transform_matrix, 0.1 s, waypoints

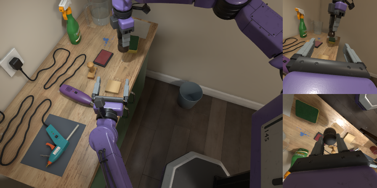R 646 -347 159, 0 1 -100, -71 71 0, 41. L 609 -143 145, 26 -97 0, -97 -26 0, 92. Camera 426 204 730, 10 -50 -86, -95 -31 7
right matrix: -0.706 -0.708 0.002 0.646 -0.708 0.706 0.006 -0.347 -0.005 0.003 -1.000 0.159; gripper: 0.041
left matrix: 0.003 -0.966 0.259 0.609 -0.003 -0.259 -0.966 -0.143 1.000 0.002 -0.004 0.145; gripper: 0.092

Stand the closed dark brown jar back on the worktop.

right matrix: -0.698 -0.716 0.002 0.649 -0.716 0.698 -0.004 -0.370 0.001 -0.004 -1.000 0.062; gripper: 0.031
left matrix: 0.002 -0.967 0.254 0.609 -0.002 -0.254 -0.967 -0.143 1.000 0.001 -0.002 0.145
